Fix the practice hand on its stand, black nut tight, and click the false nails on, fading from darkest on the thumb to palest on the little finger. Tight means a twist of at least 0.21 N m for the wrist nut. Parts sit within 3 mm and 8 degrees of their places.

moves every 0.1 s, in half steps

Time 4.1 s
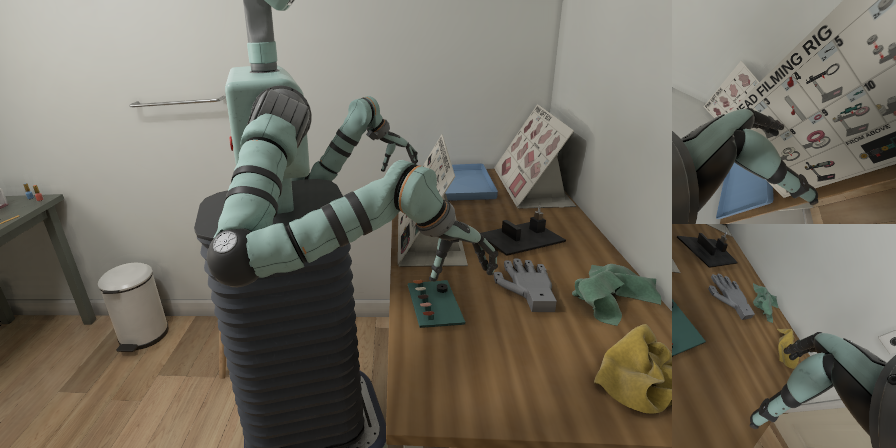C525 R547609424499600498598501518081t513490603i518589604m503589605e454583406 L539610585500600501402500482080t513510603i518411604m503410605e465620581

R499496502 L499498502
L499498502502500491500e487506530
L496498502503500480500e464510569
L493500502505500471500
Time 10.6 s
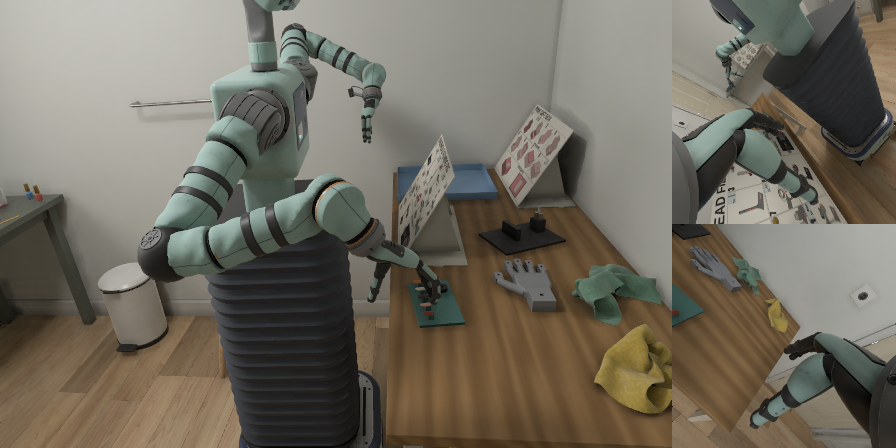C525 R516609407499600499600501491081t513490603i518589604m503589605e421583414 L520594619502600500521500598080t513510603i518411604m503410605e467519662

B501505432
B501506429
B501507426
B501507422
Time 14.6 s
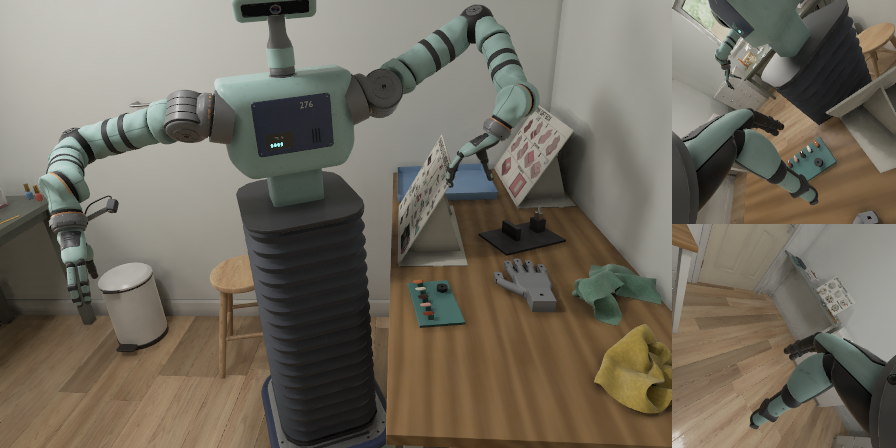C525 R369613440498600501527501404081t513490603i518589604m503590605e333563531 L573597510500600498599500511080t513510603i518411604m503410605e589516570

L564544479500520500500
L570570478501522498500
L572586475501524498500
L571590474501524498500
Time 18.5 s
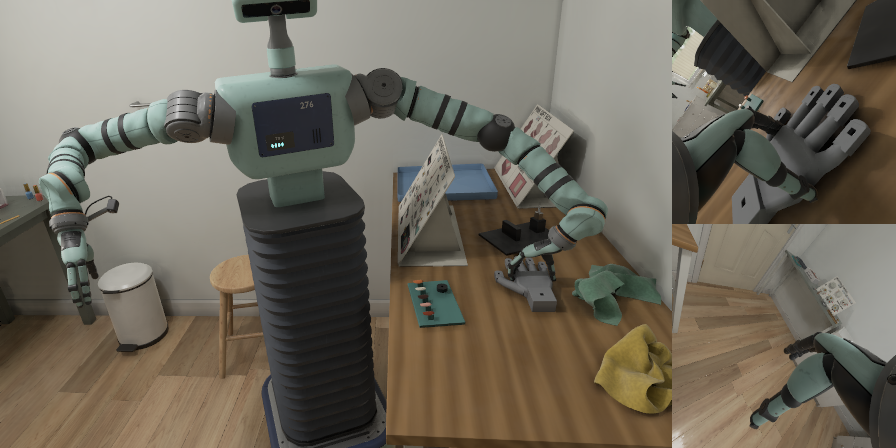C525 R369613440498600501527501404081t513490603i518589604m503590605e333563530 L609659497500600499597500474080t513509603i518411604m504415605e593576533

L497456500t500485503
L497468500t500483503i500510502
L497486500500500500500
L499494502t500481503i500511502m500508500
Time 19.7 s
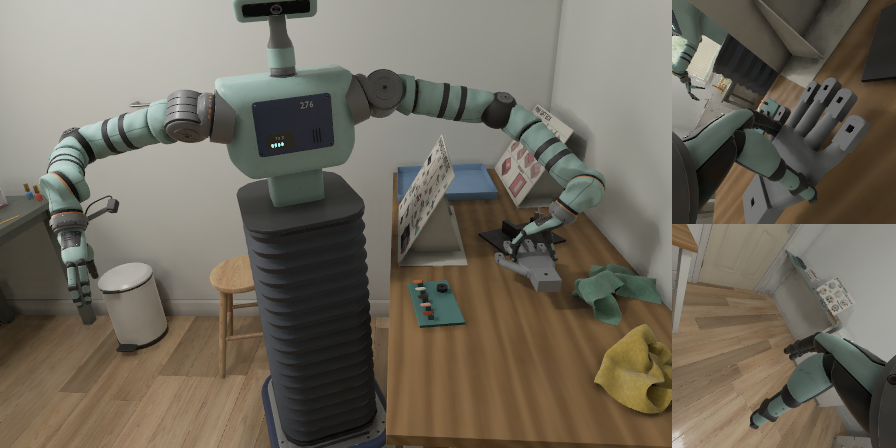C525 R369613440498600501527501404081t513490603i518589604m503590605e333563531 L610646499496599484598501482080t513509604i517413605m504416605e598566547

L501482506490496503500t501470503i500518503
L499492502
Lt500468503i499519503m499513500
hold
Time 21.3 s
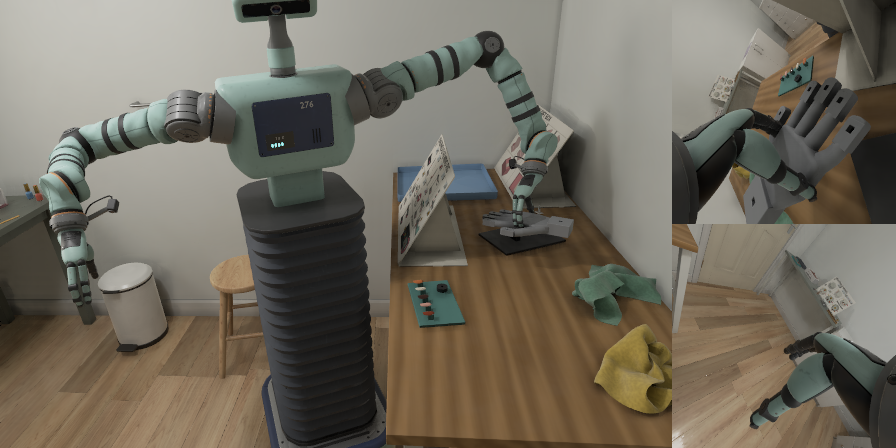C525 R369613440498600501527501404081t513490603i518589604m503590605e333563531 L615634531514598487563502578080t512508604i518414605m504416605e594530568

L509486557502440501500
L509486557500438500500
L510486556500438500500
L511488564500440500500
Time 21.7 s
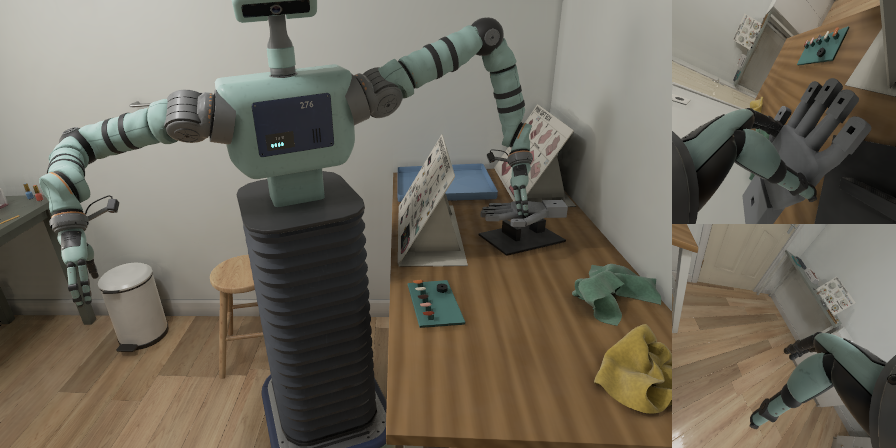C525 R369613440498600501527501404081t513490603i518589604m503590605e333563530 L617632544517598495521501598080t512508604i518414605m504416605e592522565

L512494573501440498500
L511504564501454498500
L508510549500472500500
L505506526500486500500
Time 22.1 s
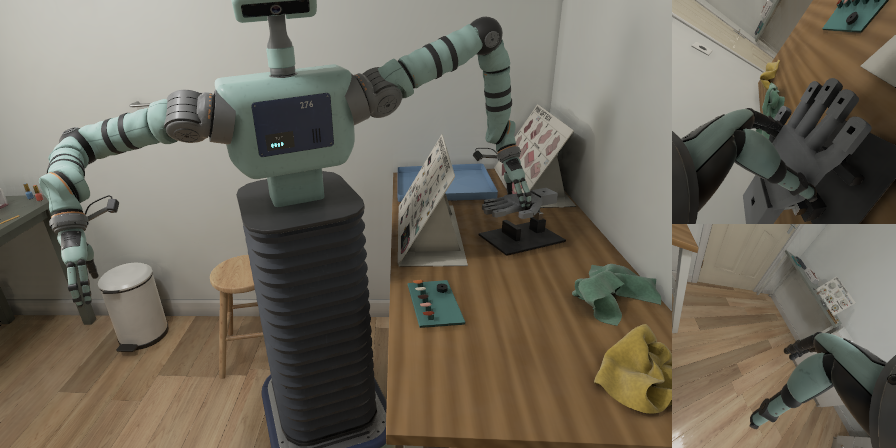C525 R369613440498600501527501404081t513490603i518589604m503590605e333563531 L619633559518598502486501599080t512508604i518414605m504416605e592523567

hold
hold
Lt502457500m499518499
hold
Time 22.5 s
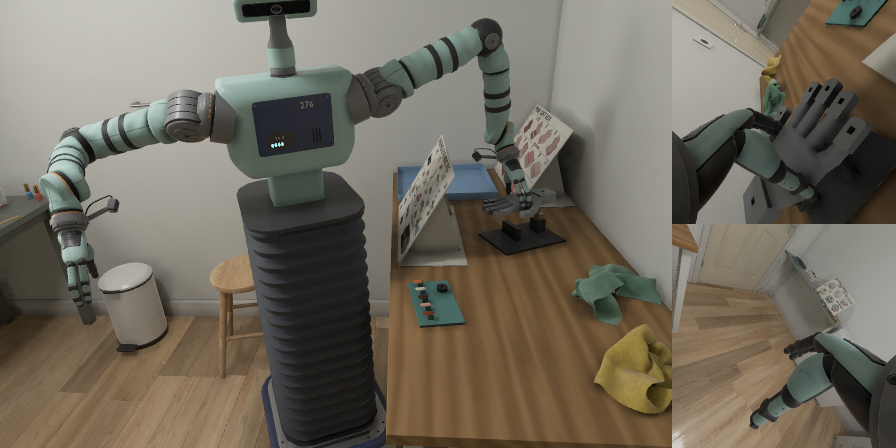C525 R369613440498600501527501404081t513490603i518589604m503590605e333563530 L620633560518598502484501599080t512508604i518414605m504416605e592524567

hold
hold
L500496497
hold
hold
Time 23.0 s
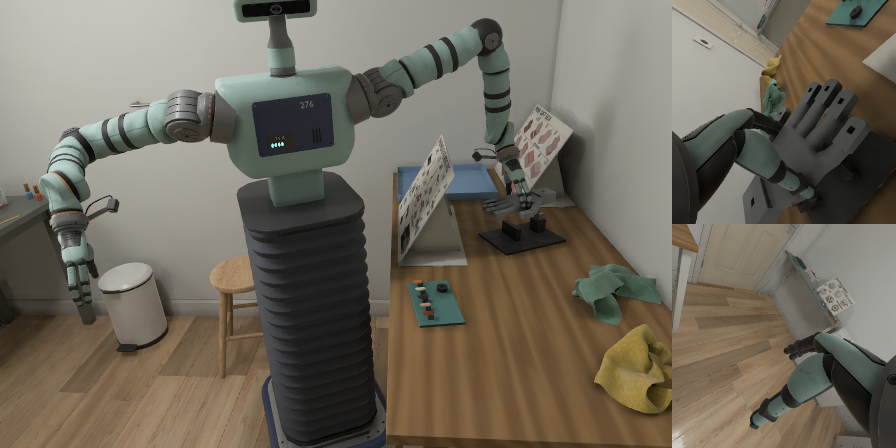C525 R369613440498600501527501404081t513490603i518589604m503590605e333563530 L620633559518598502484501599080t513508604i517414605m503416606e592523567

hold
L496508499500498500500
L493522502500498503500
L493528502
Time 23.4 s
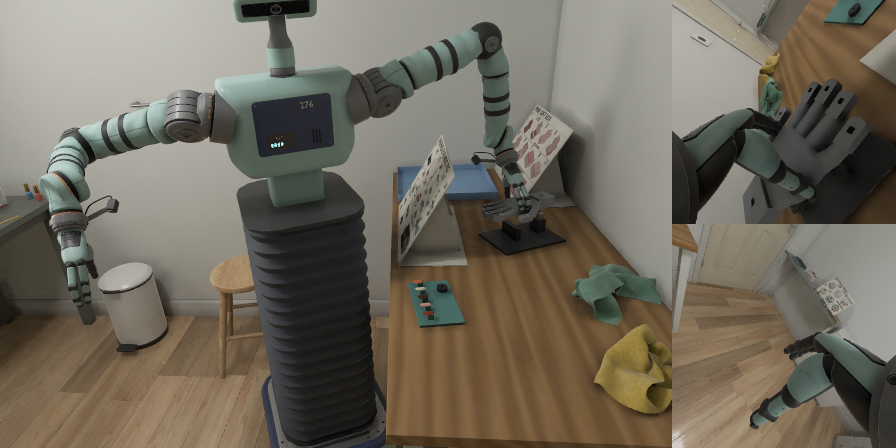C525 R369613440498600501527501404081t513490603i518589604m503590605e333563530 L619637560517599503483500599080t513508604i517414605m503416606e593526569

L496524502
L497512500
L498502499
hold
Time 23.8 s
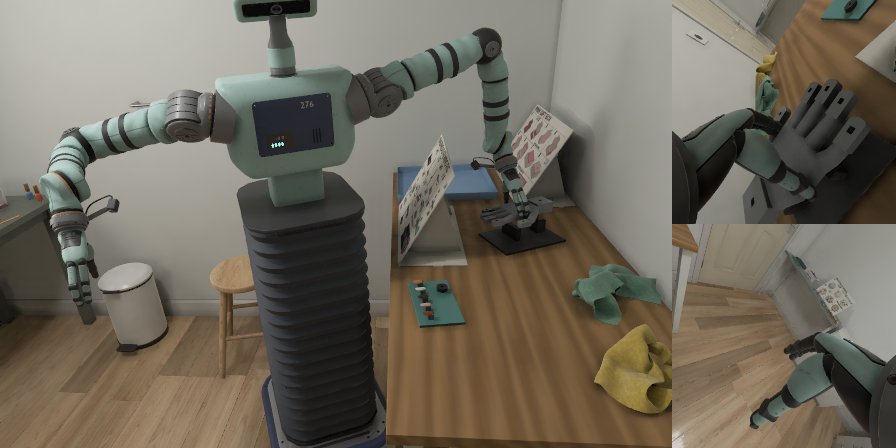C525 R369613440498600501527501404081t513490603i518589604m503590605e333563531 L619641560517599503483500599080t513508604i517414605m503416606e594529571

hold
L498498499
L498502499
L501506498502500501500
L501510498
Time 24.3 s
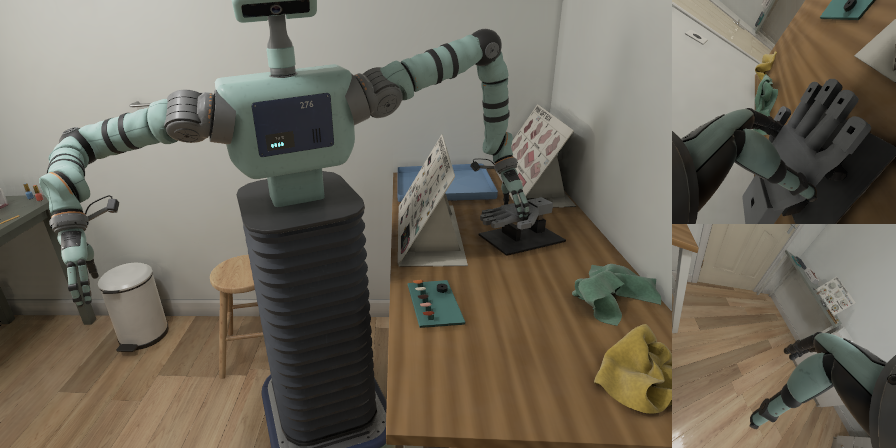C525 R369613440498600501527501404081t513490603i518589604m503590605e333563530 L619642560516599503483500599080t513508604i517414605m503416606e594530571

L498514499
L498516499
L498514499
L500510500
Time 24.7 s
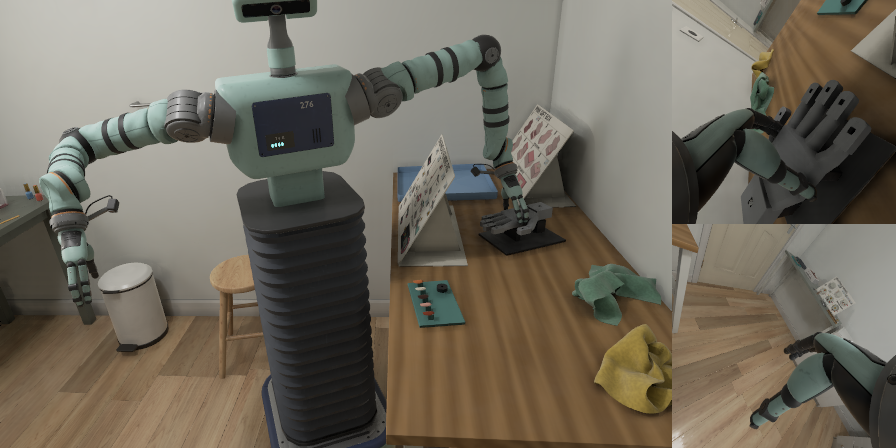C525 R369613440498600501527501404081t513490603i518589604m503590605e333563530 L619646559516599503483499599080t513508604i517414605m503416606e594534573

hold
hold
hold
L498498499t500478503i500512502m500509500
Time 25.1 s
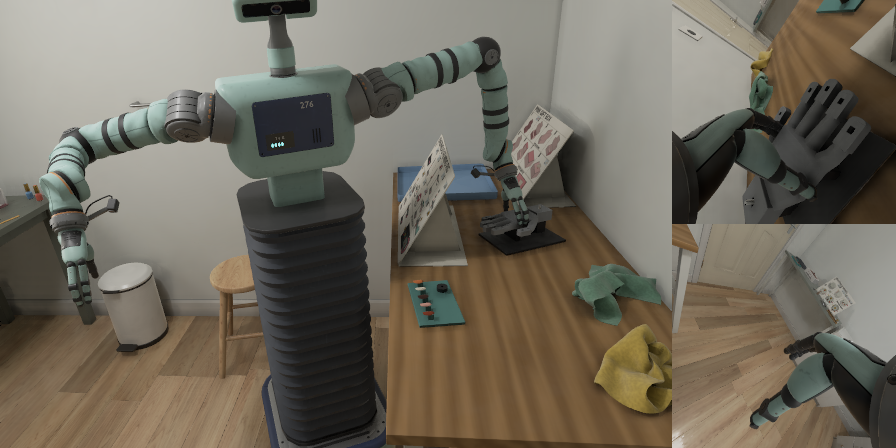C525 R369613440498600501527501404081t513490603i518589604m503590605e333563530 L619647560516599503483499599080t513508604i517414605m503416606e594535574

Lt500501500i500501500m500501500
L500496500i500499500m500499500
Lt500501500i500499500m500498500
Lt500501500i500498500m500498500
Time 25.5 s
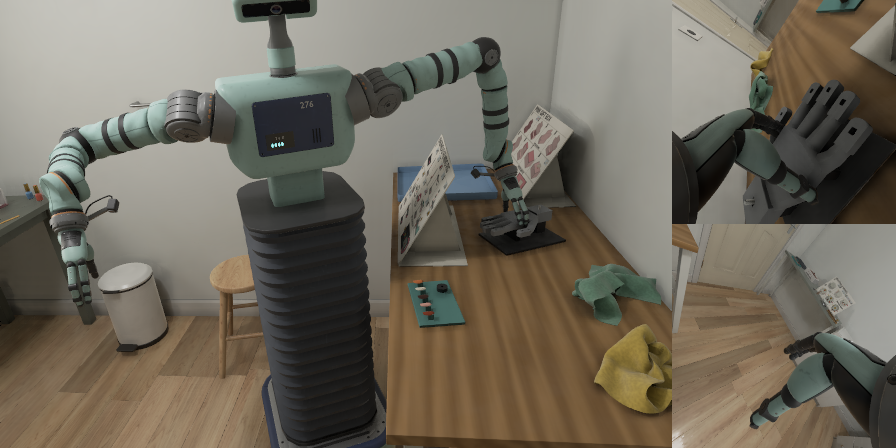C525 R369613440498600501527501404081t513490603i518589604m503590605e333563530 L619647560516599503483499599080t513511603i517412605m503415605e594535574

Lm500498500
Lm500498500
hold
L500496500
hold
L500494500i500498499
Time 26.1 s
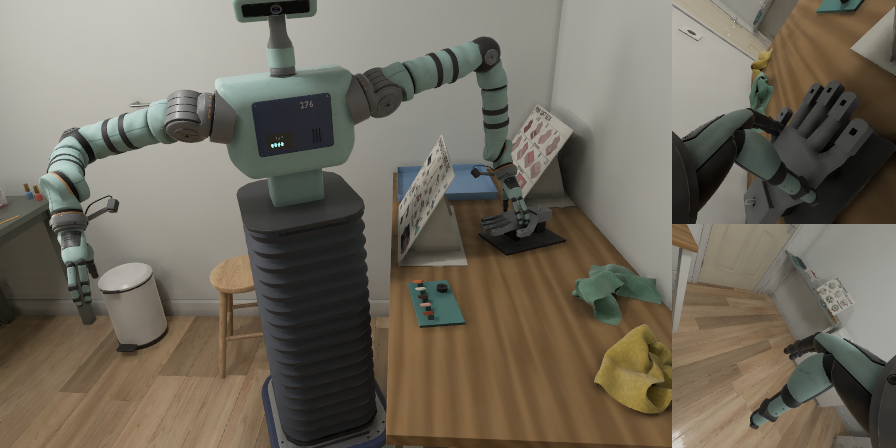C525 R369613440498600501527501404081t513490603i518589604m503590605e333563530 L619647560516599503483499599080t513511603i517412605m503412605e594535574

L498490499
L498482499
L500476500i500498499
L499468492500502500500m500499500
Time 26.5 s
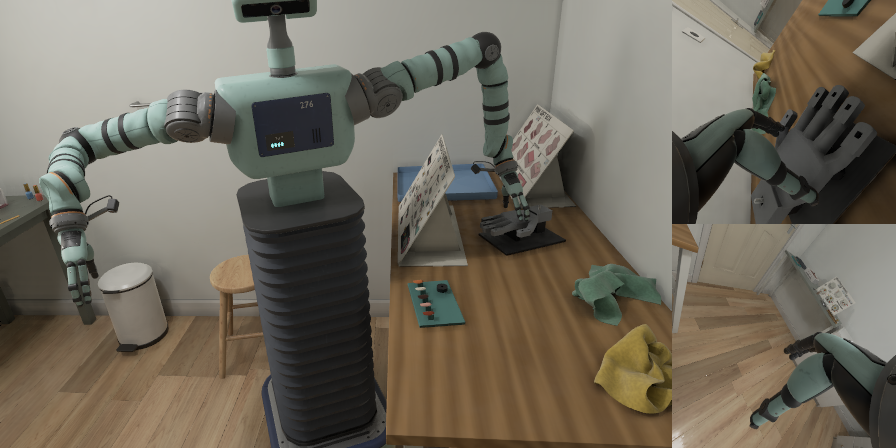C525 R369613440498600501527501404081t513490603i518589604m503590605e333563530 L619643559516599503483499599080t513511603i517414605m503412605e594532572

L493458477500506500500m500498500
L489458456502514501500
L483472434500524503500t500499500
L478488420502532504500
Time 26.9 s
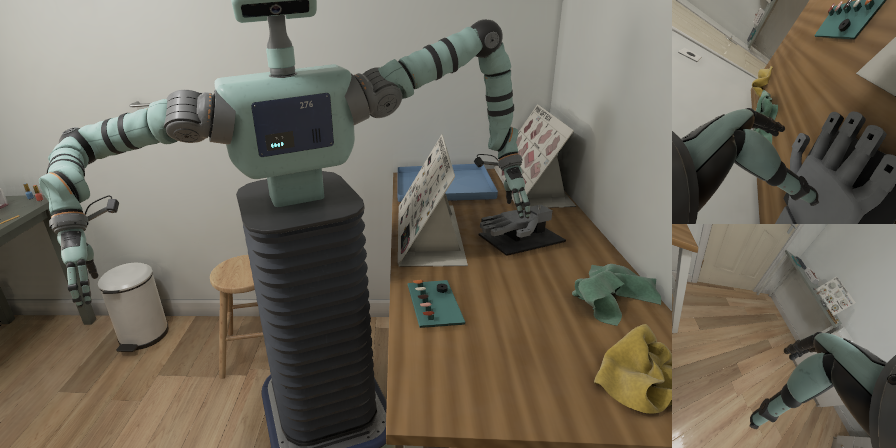C525 R369613440498600501527501404081t513490603i518589604m503590605e333563530 L616636548516599502497498600080t513511603i517414605m503410606e593524567

L477502412502540504500
L478508407501544506500
L477508406502544507500
L474506404504544505500
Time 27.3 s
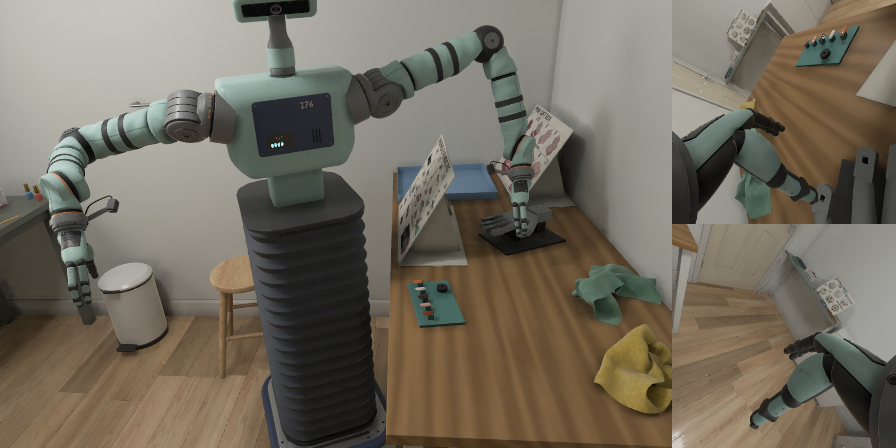C525 R369613440498600501527501404081t513490603i518589604m503590605e333563530 L610638527512599499531497595080t513510603i517414605m503410606e594528568

Re500494500 L471504404502544504500
L465506402502546504500e514562501
L446514397504552505500e519576479
L423520390504558505500
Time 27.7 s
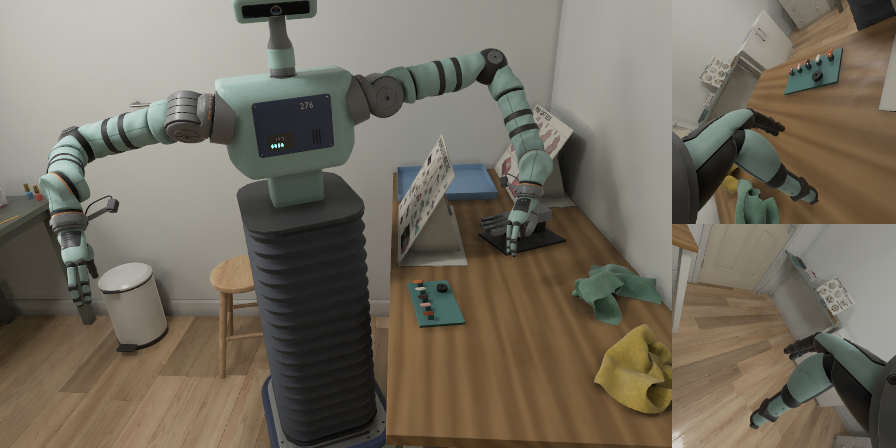C525 R369613440498600501527501404081t513490603i518589604m503590605e333563530 L600641504508600497564497577080t513510603i517414605m503410605e597542567

L409518409504556505500
L395512439504554505500
L391508471503548502500
L394508493503540502500
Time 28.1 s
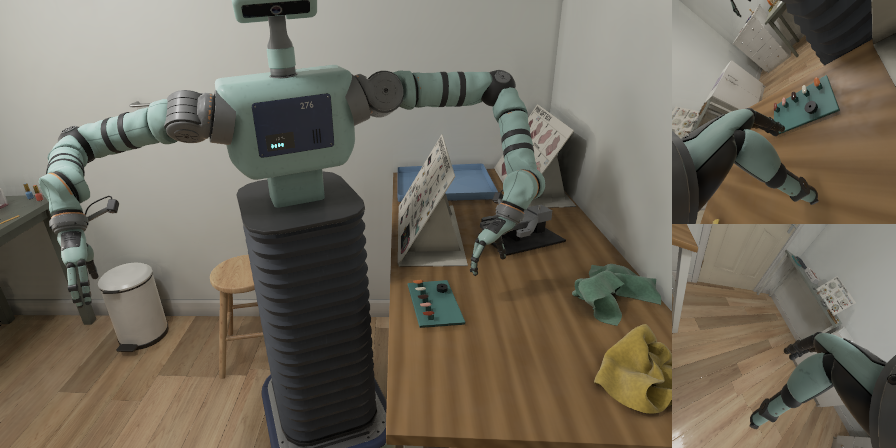C525 R369613440498600501527501404081t513490603i518589604m503590605e333562530 L577645492504600498589498546080t513510603i517414605m503410605e599554557

L402508505502532504500
L415512508500528503500
L428520508500522503500
L435526508502518504500
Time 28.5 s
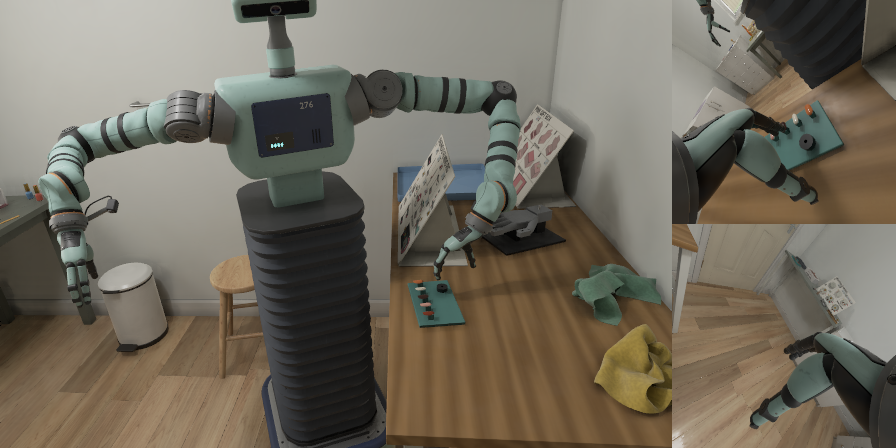C525 R369613440498600501527501404081t513490603i518589604m503590605e333562530 L558649494501600498596499528080t513510603i517414605m503410605e599560552

L452522506500512503500
L469514504
L485506503
hold
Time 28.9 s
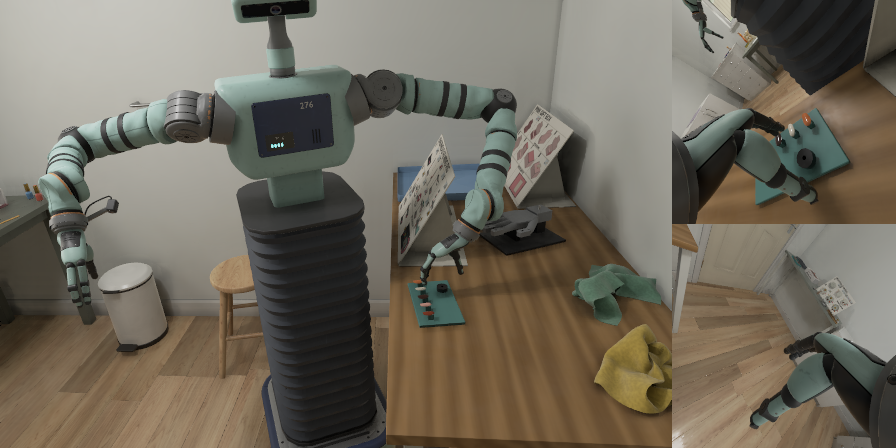C525 R369613440498600501527501404081t513490603i518589604m503590605e333562530 L552652494501600498597500524080t513510603i517413605m503410605e598565549

hold
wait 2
L500498503
L502498504
hold
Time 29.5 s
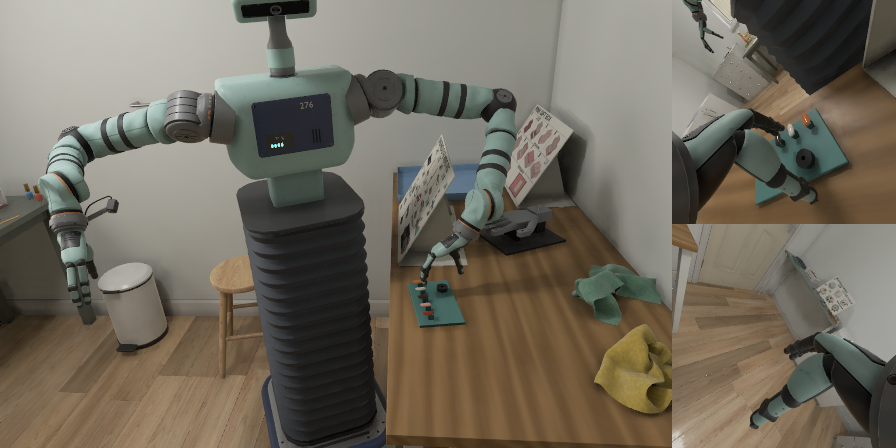C525 R369613440498600501527501404081t513490603i518589604m503590605e333562530 L553653495501600498597500524080t513510603i517413605m503410605e598565549

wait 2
Lm500501500
Li499498499m500512500
Li497498499m500534491
Li496498499m501547471
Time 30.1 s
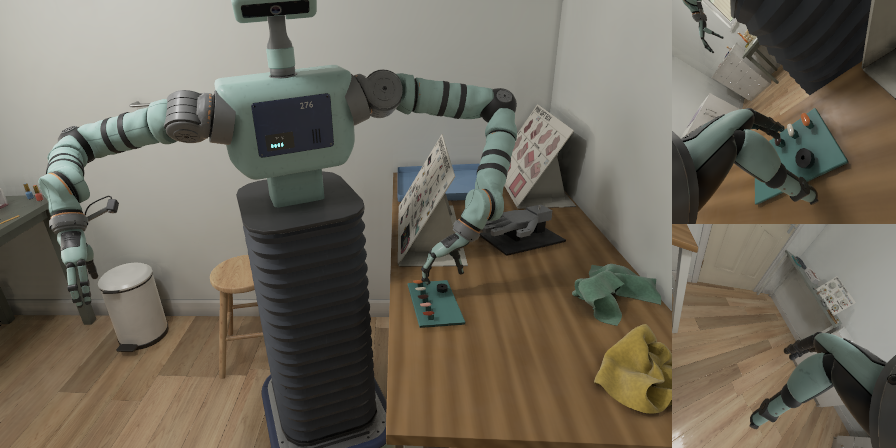C525 R369613440498600501527501404081t513490603i518589604m503590605e333562530 L553653495501600498597500524078t513510603i516413605m503425605e598565549

Lm502539460
Lm502519468
Lm501505484
Lm500501494
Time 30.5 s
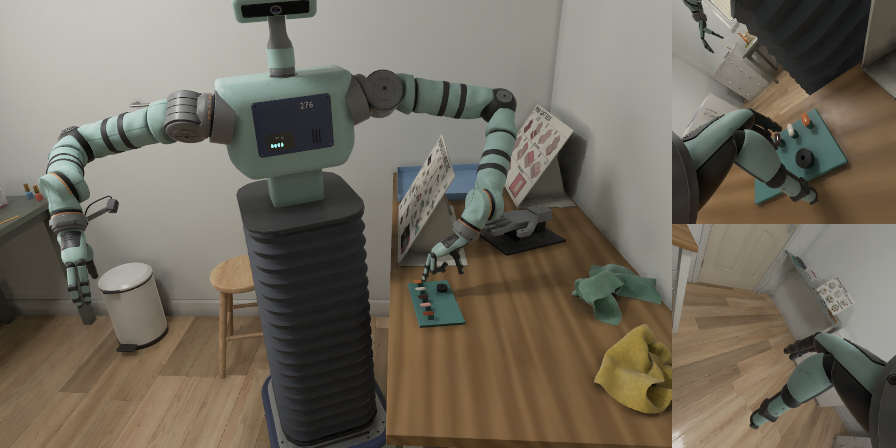C525 R369613440498600501527501404081t513490603i518589604m503590605e333562530 L553653495501600498597500524060t513510603i513411604m505463565e598565549

hold
hold
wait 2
L500502500500514500500t500490501i500504501
L500506500500530500500t500485501i500510501
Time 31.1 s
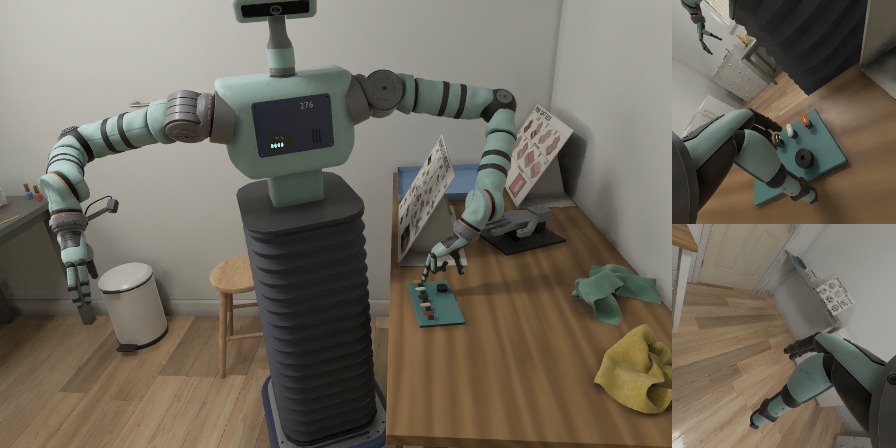C525 R369613440498600501527501404081t513490603i518589604m503590605e333562530 L553653495501600498598500520058t513508603i513412604m505464563e598565548

L500510500500546500500t500484501i500511501
L499512502500558500500t500486500i500513500
L499510502501552498500t500487500i500513500
L500510500501536498500t500489500i500513500
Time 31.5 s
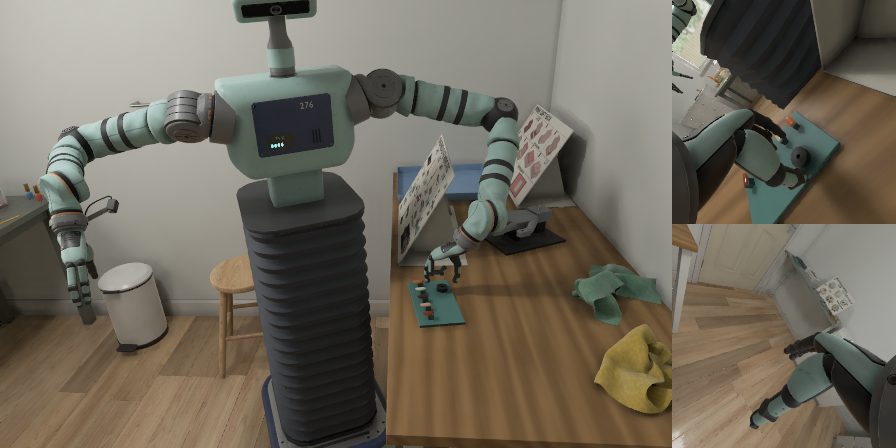C525 R369613440498600501527501404081t513490603i518589604m503590605e333562530 L553656495500600498598500482031t513490604i513428605m505464563e597569540

L500514500500518500500t500496500i500511500
L499516502t500498500i500505500
L500516503t500499500i500503500
L500512503i500503500
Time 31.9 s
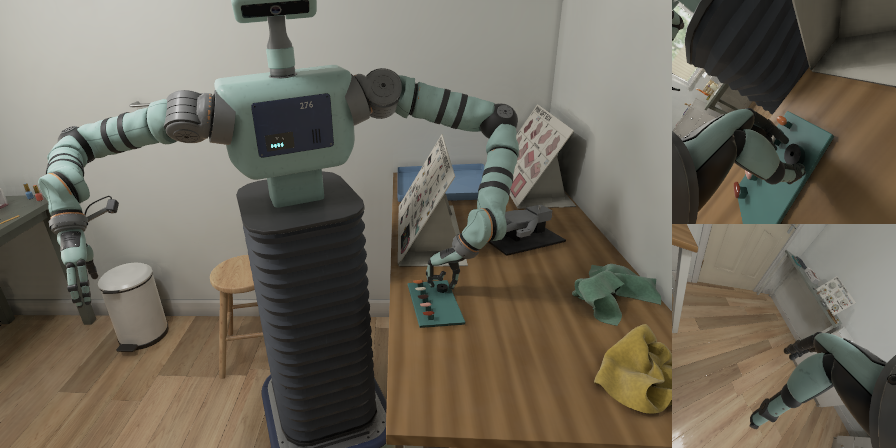C525 R369613440498600501527501404081t513490603i518589604m503590605e333562530 L553660495499600498597500474021t513484604i513437605m505464563e596572538

L500506500t501487498i501515497m500500498
L500500500t500498500i500502500m501500500
Li499497500
Lt499503501i499494501m500500501
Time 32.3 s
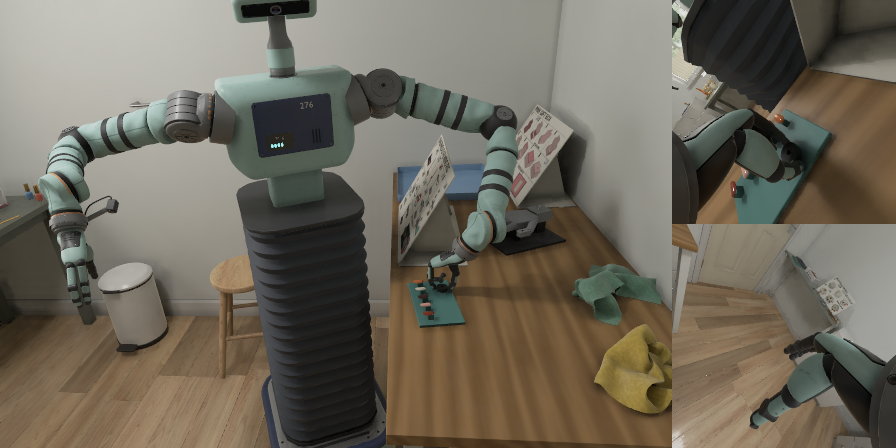C525 R369613440498600501527501404081t513490603i518589604m503590605e333562530 L553661495500600498597500474016t513481604i513441605m506464562e595573538

Lt499499500i499501500
Lt500495500i500504500
Lt500494500i500505500
Lt500495500i500505500
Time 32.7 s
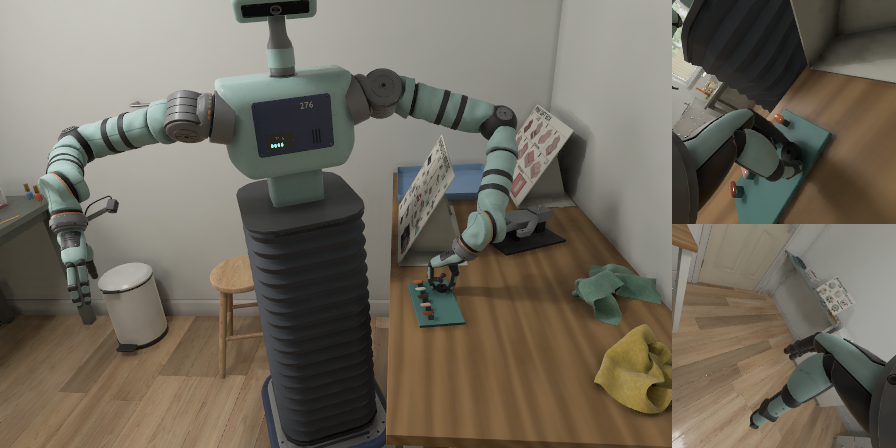C525 R369613440498600501527501404081t513490603i518589604m503590605e333562530 L553661495500600498597500474014t513479605i513442605m505464562e595573538

Lt500498499i500503499
Lt501493498i501508498m500500498
Lt501488496i502512496m500500497
Lt501486496i502513496
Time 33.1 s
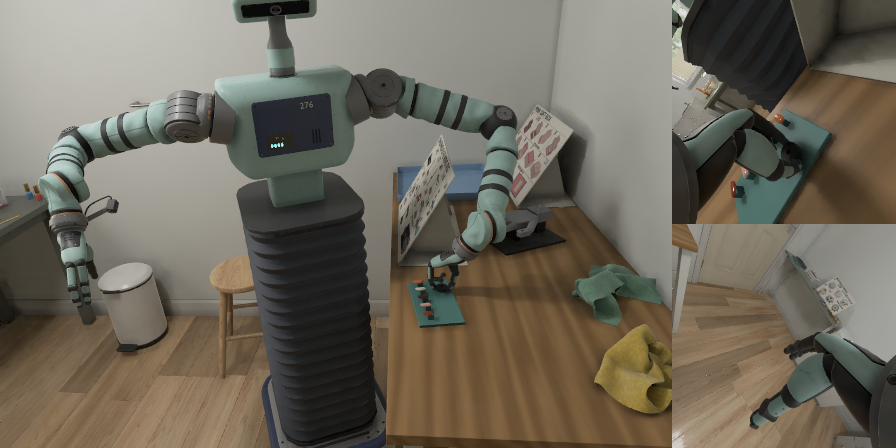C525 R369613440498600501527501404081t513490603i518589604m503590605e333562530 L553661495500600498597500474012t513478604i513443605m505464561e595573538

Lm500500497
Lm500500497
hold
Lm500500497
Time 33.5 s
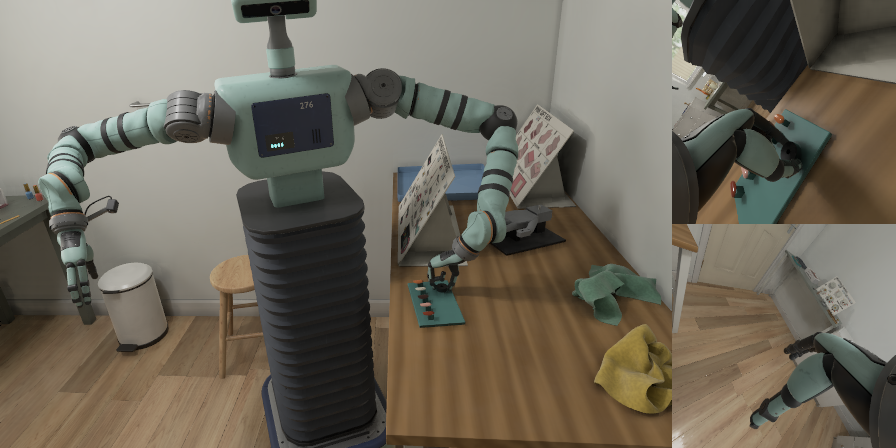C525 R369613440498600501527501404081t513490603i518589604m503590605e333562530 L553661495500600498597500474012t513478604i513444605m505464557e595573538

hold
L500496503
L502484501m500500498
L504468501
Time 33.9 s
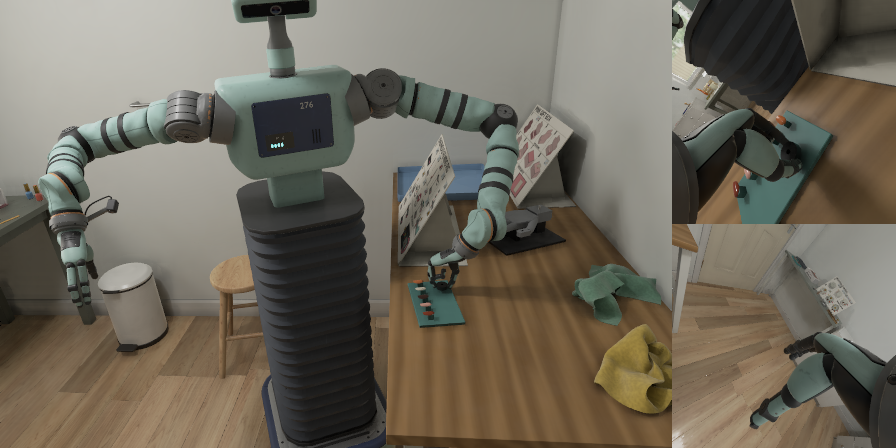C525 R369613440498600501527501404081t513490603i518589604m503590605e333562530 L553659495500600498597500474012t513478604i513444605m505464554e596572538

L519448505500504500500
L537434508500506500500m500499499
L561440512500510500500
L585456518502514501500
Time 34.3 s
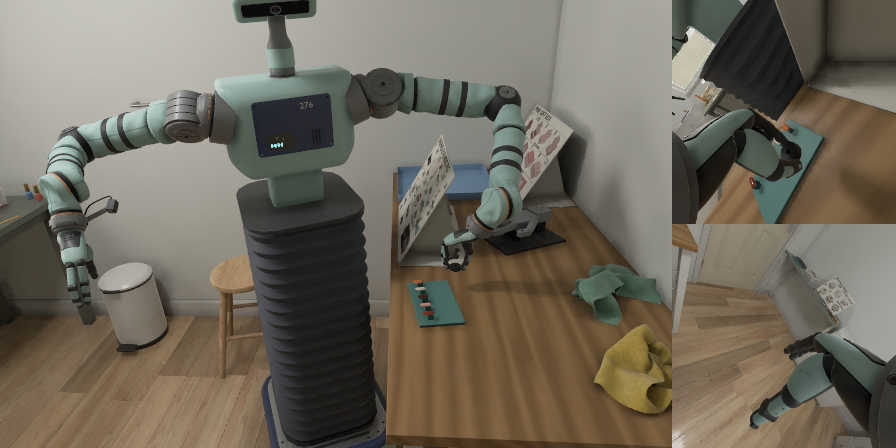C525 R369613440498600501527501404081t513490603i518589604m503590605e333562530 L564646497500600498595499468012t513478604i513444605m505463553e599562542

L601474520502518501500
L612484526501522498500
L627484542501526498500
L633482560501528498500
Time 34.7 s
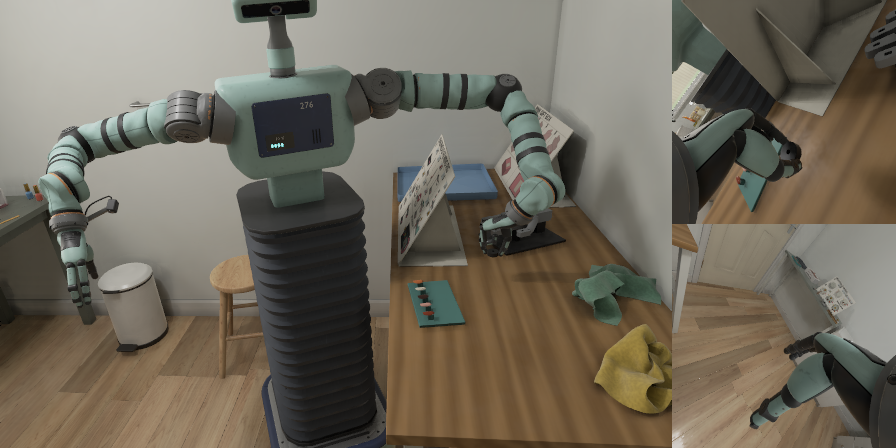C525 R369613440498600501527501404081t513490603i518589604m503590605e333562530 L590642505499600498588500452012t512478604i513444605m505463553e599555545

L615482577501528498500
L594484588501526498500
L580484595501524498500
L572484596501524498500
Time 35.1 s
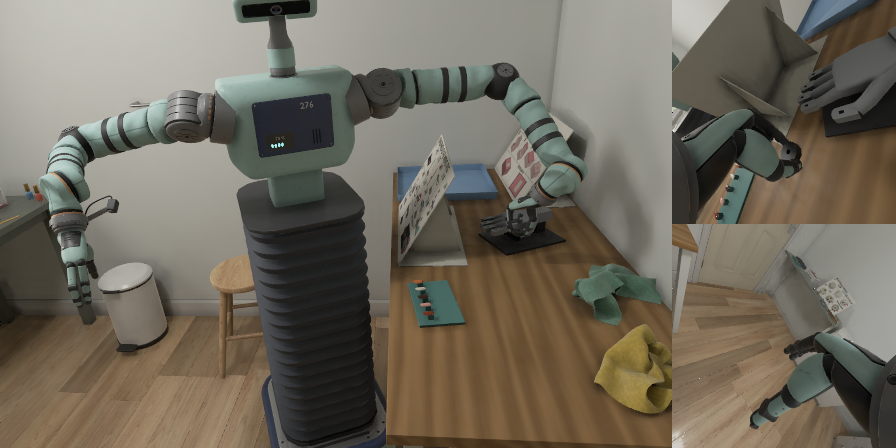C525 R369613440498600501527501404081t513490603i518589604m503590605e333562530 L610639524499600498577500436012t512478604i513444605m505463553e600549551

L571482598501524498500
L571482598501522498500
L569482597501522498500
L566482597501524498500
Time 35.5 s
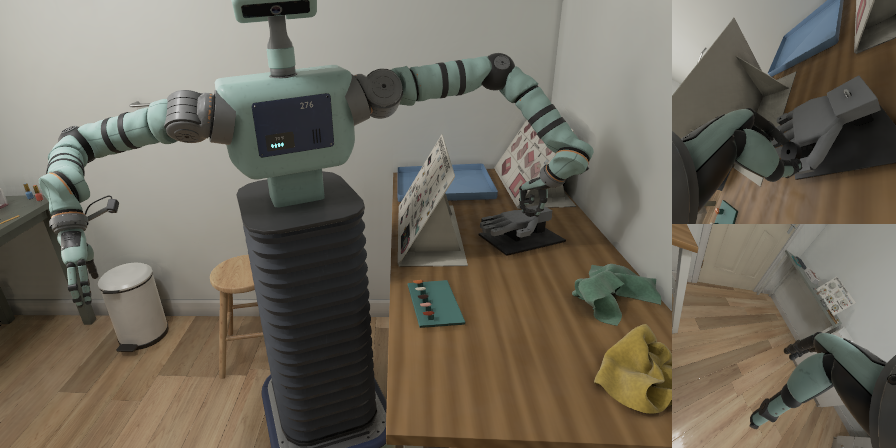C525 R369613440498600501527501404081t513490603i518589604m503590605e333562530 L626636545499600498565500424012t513478604i513444605m505463553e599544558

L560486589501522498500
L556490578501518498500
L547500567501514498500
L540512553501510498500
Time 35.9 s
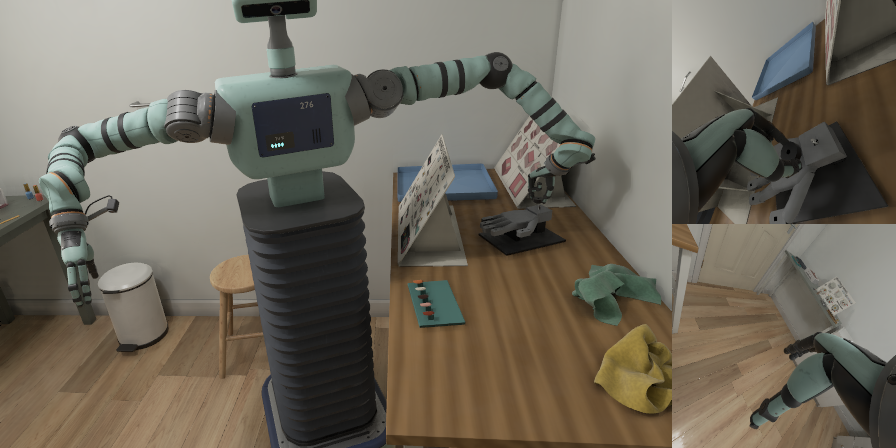C525 R369613440498600501527501404081t513490603i518589604m503590605e333562530 L637635562498600499555500416012t513478604i513444605m505463553e599544561

L528516539501506498500
L516514525
L509508512501502498500
hold
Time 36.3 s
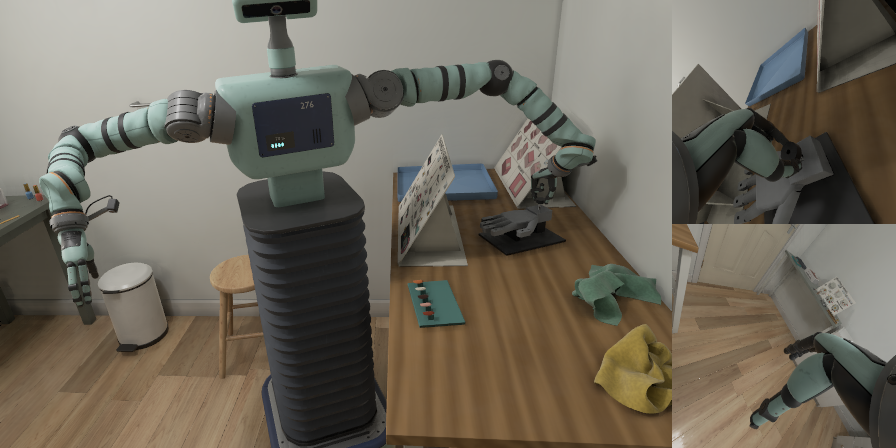C525 R369613440498600501527501404081t513490603i518589604m503590605e333562530 L641638567499600499553500415012t513478604i513444605m505463553e599548561

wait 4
L498496499
hold
hold
hold
L497498500
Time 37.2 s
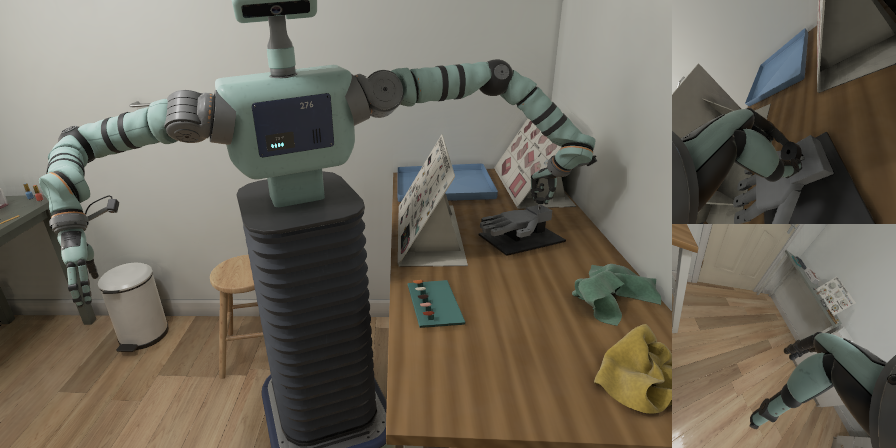C525 R369613440498600501527501404081t513490603i518589604m503590605e333562530 L641638567499600499553500415012t513478604i513444605m505463553e599548561

L497500500
L497504500
L497506500
L499508502
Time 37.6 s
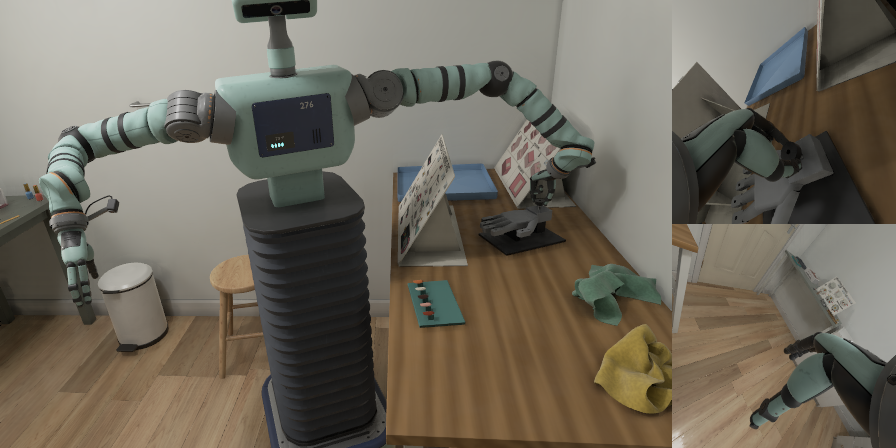C525 R369613440498600501527501404081t513490603i518589604m503590605e333562530 L640640567499600499553500415012t513478604i513444605m505463553e599549561

L500508500
L500506500
L499504502
L497502500
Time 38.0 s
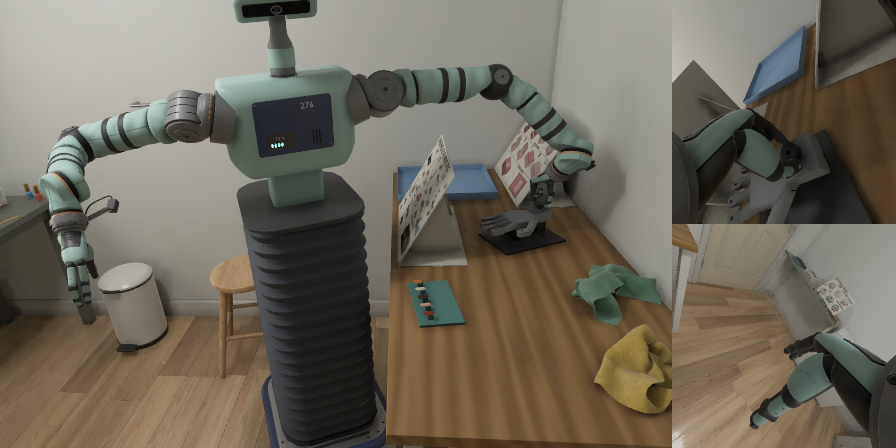C525 R369613440498600501527501404081t513490603i518589604m503590605e333562530 L640642567499600499553500415012t512478604i513444605m505463553e599551560

L497500500
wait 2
L498498496t501493499i501506499
L499496489t500499500i500499500
L505496486t500501500
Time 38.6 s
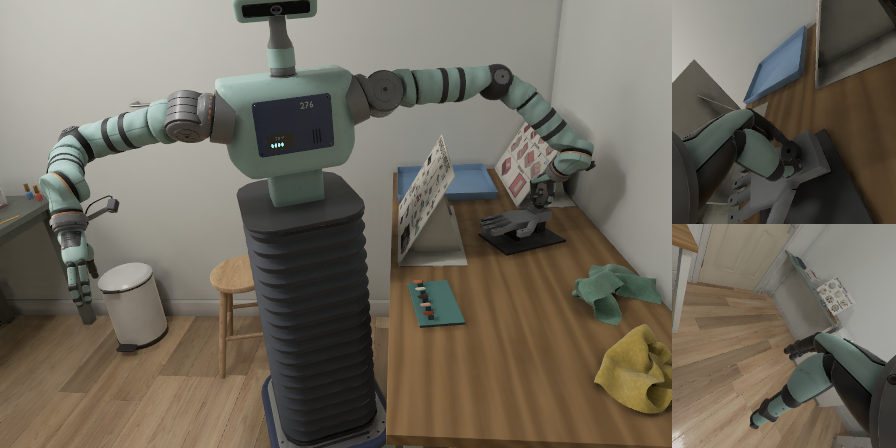C525 R369613440498600501527501404081t513490603i518589604m503590605e333562530 L640641566499600500553500415013t513478604i513442605m505463553e599551560

L513496490t499503500i500500499
L527498498t499504500i500502499
L536498513
L516500528i501507500
